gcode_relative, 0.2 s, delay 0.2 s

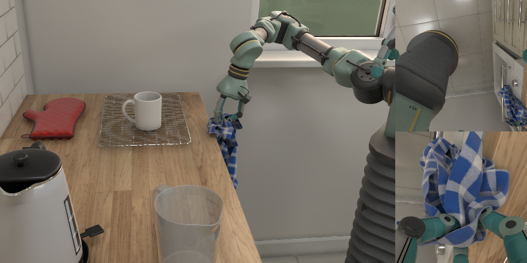R 288 -561 936, 17 -17 -97, 45 -86 23, 6, tips 0 -7 144, 11 7 146, -12 6 144. L 449 -44 1256, 0 0 -100, 91 -40 0, 142, tips 0 82 147, 71 -41 147, -71 -41 147. Camera 1346 144 1494, -72 -55 -42, -61 79 3

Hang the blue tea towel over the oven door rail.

T1 G91 G1 X-1.6 Y1.4 Z-6.1 A0.0 B0.0 C0.0 S15.9
T2 G91 G1 X0.2 Y-0.2 Z-0.3
